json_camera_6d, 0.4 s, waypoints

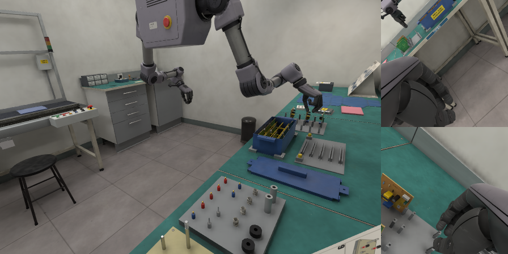R 626 -92 986, 9 94 34, 81 13 -57, 11, tips 15 34 124, 22 60 125, 5 60 126, -11 40 66, -27 38 60. L -25 -194 1488, 16 93 33, -68 -14 72, 8, tips 15 -35 124, 21 -58 125, 5 -58 125, -11 -40 66, -27 -38 59. Base. Camera 427, -6 -93 -36
{"right": {"position": [0.626, -0.092, 0.986], "rotation": [0.573, -0.328, 0.751, 0.815, 0.129, -0.565], "gripper": 0.011, "thumb": [0.015, 0.034, 0.124], "index": [0.022, 0.060, 0.125], "middle": [0.005, 0.060, 0.126], "ring": [-0.011, 0.040, 0.066], "little": [-0.027, 0.038, 0.060]}, "left": {"position": [-0.025, -0.194, 1.488], "rotation": [-0.715, 0.343, -0.609, -0.680, -0.140, 0.720], "gripper": 0.008, "thumb": [0.015, -0.035, 0.124], "index": [0.021, -0.058, 0.125], "middle": [0.005, -0.058, 0.125], "ring": [-0.011, -0.040, 0.066], "little": [-0.027, -0.038, 0.059]}, "base": [0.000, 0.000, 0.000]}

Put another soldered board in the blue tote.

{"right": {"position": [0.731, -0.117, 1.037], "rotation": [0.575, -0.329, 0.749, 0.812, 0.118, -0.571], "gripper": 0.013, "thumb": [0.015, 0.033, 0.124], "index": [0.022, 0.061, 0.125], "middle": [0.005, 0.061, 0.126], "ring": [-0.012, 0.040, 0.065], "little": [-0.027, 0.038, 0.060]}, "left": {"position": [-0.026, -0.194, 1.488], "rotation": [-0.715, 0.342, -0.609, -0.680, -0.140, 0.720], "gripper": 0.008, "thumb": [0.015, -0.036, 0.124], "index": [0.021, -0.059, 0.125], "middle": [0.005, -0.058, 0.125], "ring": [-0.011, -0.040, 0.066], "little": [-0.028, -0.038, 0.059]}, "base": [0.000, 0.000, 0.000]}
